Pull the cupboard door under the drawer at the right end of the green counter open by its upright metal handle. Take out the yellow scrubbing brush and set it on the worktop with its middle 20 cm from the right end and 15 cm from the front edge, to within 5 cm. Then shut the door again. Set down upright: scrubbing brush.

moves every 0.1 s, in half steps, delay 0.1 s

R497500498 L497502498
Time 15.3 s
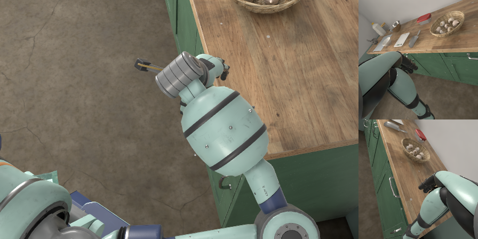C561 R513699381500600499556501583096t515488623i521606624m504606625r487607622e540680295 L438686447500600497447498415096t515512623i521394624m504394625r487393622e353684435

R497500498502502504500t500503501i500497501m500496500r500496500 L501502496499500497500t500497501i500503501m500504500r500504500
R499498497505506506500t500507501i500493501m500493500r500493500 L508506491499498494500t500493501i500507501m500507500r500507500e519498501
R509496494515514520500t500510501i500490501m500490500r500490500 L529514476496494488500t500490501i500510501m500510500r500510500e522490500
R518492488526526537500t500511500i500490500m500489500r500490500 L552522460494488481500t500489500i500510500m500511500r500510500e529484500
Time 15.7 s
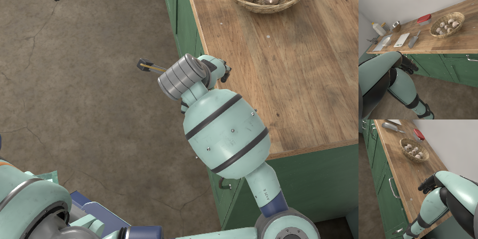C561 R514699381496600503558500581092t515493624i521600626m504601625r488601622e540680293 L440687445503600497448498415093t515507624i521400626m504399625r487399622e354684435

R525484481535536548500t500506500i500496500m500499500r500494500 L572528445491484474500t500490500i500510500m500511500r500511500e549502502
R530478477541540557500t500513501i500493501m500496500r500494500 L583536433489480470500t500489500i500510500m500511500r500511500e571524503
R529472479543540561500t500502500i500499500m500498500r500499500 L586544428490478469500t500489500i500511500m500511500r500511500
R524466483543538564500t500502500i500497500m500495500r500497500 L583546426490478469500t500493500i500506500m500507500r500507500
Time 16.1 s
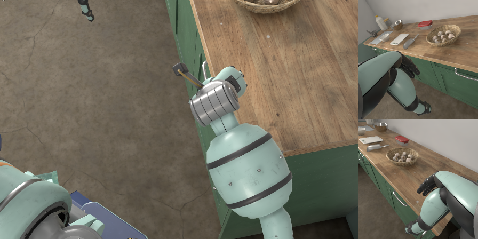C561 R521695376460583540579509561070t515507625i521590626m504593625r488592622e540687269 L460695431526596491462501408062t515492624i521415626m504415625r488414622e365686435

R514460487542534566500t500503500m500498500 L583544426490478469500t500487500i500506500r500505500
R504458491543530568500t501520499i500490500m500495500 L583548426490478469500t499500500i500501500r500501500
R495456494542524570500t500499500i500500499m500498500 L580548426490478469500t500499500i500504500m500504500r500504500
R485456497542516573500i500501500 L575548426491480467500t500493499i500506499r500503500e585548471
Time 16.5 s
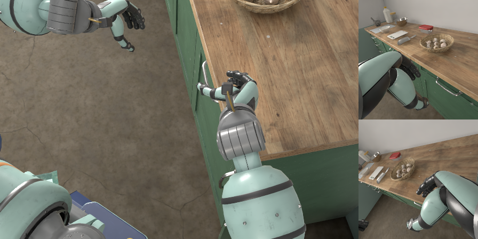C561 R522688375443544569582530549057t516515625i521585626m504589625r488590622e536688255 L477704417546588490476501403052t515485624i521419626m504418625r488418622e379693433

R478456500541510574500 L571548422492480465500t502477496i500513498m500507499
R474458502538504575500 L568552418493482464500t500499500i500501500m500501500
R472462502537498577500 L568558418494484462500t500507501i500496501
R472466502536492578500 L563558422495486458500e560570449
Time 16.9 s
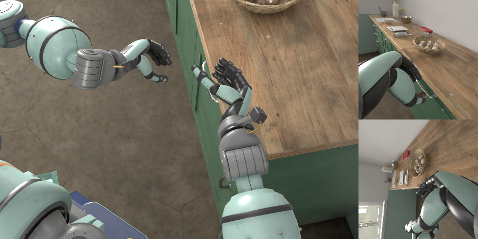C561 R516678376439479577555558560069t515505625i521589626m504589625r488590622e531687244 L496716397571570494492499400041t515479624i521425625m504423625r488421622e400709423

R477474501528492561500 L546544440497492466500e542554456
R486486503515498532500 L523524467498498482500t500502500e518540474
R489492502507498515500 L510512482500500490500e510530482
R489492502505498511500 L505508489500498493500e506522487
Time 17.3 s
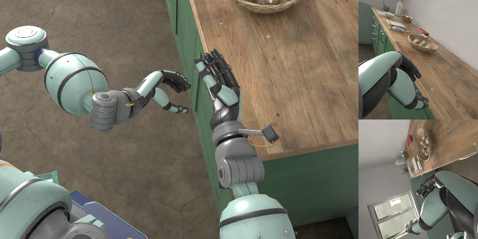C561 R514674376447451569533563570069t515505625i521589626m504589625r488590622e530688244 L504722388582557495496498400048t515484624i521422626m504422625r488421622e406718416

R493494500505500511500 L508508488500498493500e505518489
R496496499505500511500 L509508487500500493500e505514489
R493496500505498511500 L507510486499500494500e506510492
R491496499505498511500 L506510487498500492500
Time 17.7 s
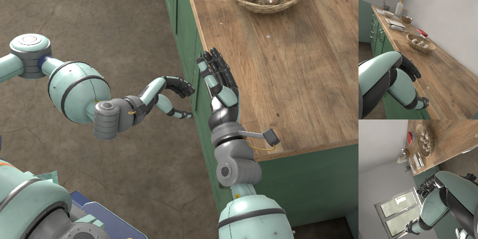C561 R514673376451445568528563572069t515505625i521589626m504589625r488590622e530688244 L507724386585553496496498400048t515484624i521422626m504422625r488421622e407720414

R495498494503500509500 L506510487498500492500
R496496492503498509500 L508508488500500493500e508510488
R497496493505498511500 L509508487499498494500e508502488
R498498492506498512500 L507504486500498493500e506502487
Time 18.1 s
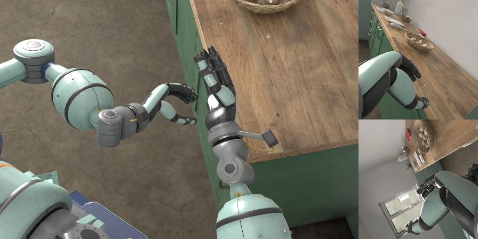C561 R513671376455440566523563574069t515505625i521589626m504589625r488590622e531689245 L510725383588548496497498400048t515484624i521422626m504422625r488421622e409722412

R500506490507498515500 L506516487500500493500
R500502486507498515500 L509510487500500493500
R499498484512496525500 L520518475499500484500
R500494486518492544500 L535534453498500472500e520536460
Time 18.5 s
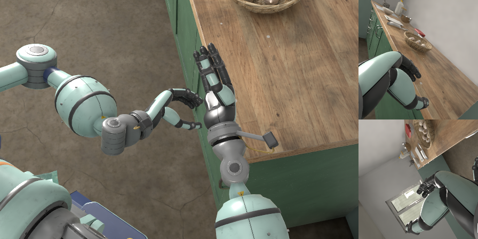C561 R513670376463430560512561579069t515505625i521589626m504589625r488590622e531700247 L513728380591541496497497400048t515484624i521422626m504422625r488421622e410726408

R501494488517494543500 L535536453498502474500e518538459
R500496493511496527500 L520520470499502484500e509530470
R496496495505498511500 L506508487500500493500e502518482
L498502496501500496500
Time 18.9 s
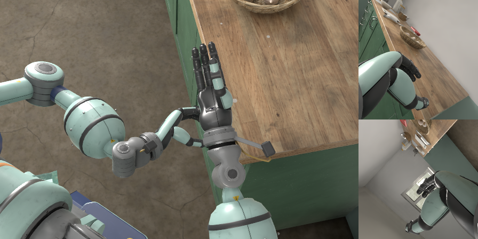C561 R514669375478418553497555584069t515505625i521589626m504589625r488590622e530714250 L519733373596529495496497400048t515484624i521422626m504422625r488421622e413732402

hold
hold
hold
hold
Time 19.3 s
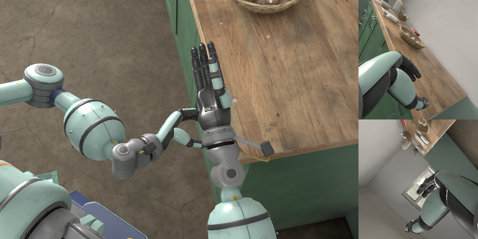C561 R513669375478418552497554584069t515505625i521589626m504589625r488590622e530715251 L519733373596527495496497400048t515484624i521422626m504422625r488421622e412733401

hold
R493500493 L494498498
L494500498
hold
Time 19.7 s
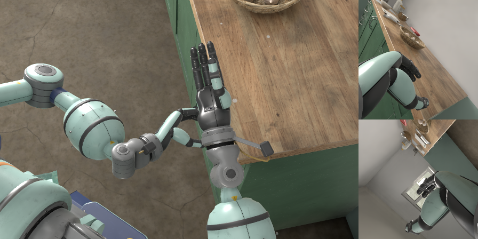C561 R513669375478418553497554584069t515505625i521589626m504589625r488590622e530715251 L519733373596527495496497400048t515484624i521422626m504422625r488421622e412733401

hold
hold
R496502495
R496508495502500501500e501516513 L497506498e502504501
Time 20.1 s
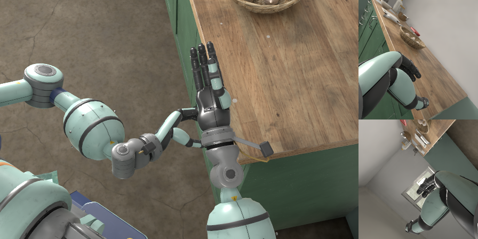C561 R513669375478418553497555584069t515505625i521589626m504589625r488590622e529715250 L519733373596527495496497400048t515484624i521422626m504422625r488421622e412734401

R496514495e503524514 L497514498e502512501
R498522496e504528512 L496522499e502520501
R498528496e505530511 L497526501e502526501
R498534496e505538511 L498532499e503532499
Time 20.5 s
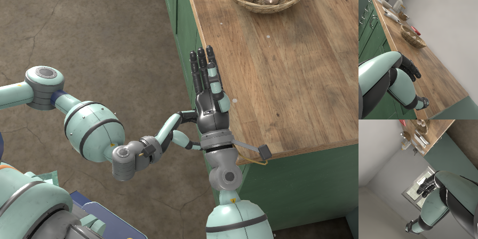C561 R513672375478417552496554584069t515505625i521589626m504589625r488590622e529719251 L518737373596527495496497400048t515484624i521422626m504422625r488421622e412736401

R496540495e503544509 L497538498e503538499
R496544495e503548509 L497544498e501542498
R496550495500500500500e500552510 L496550499e499546497
R498550496e500552510 L496550499e499546497
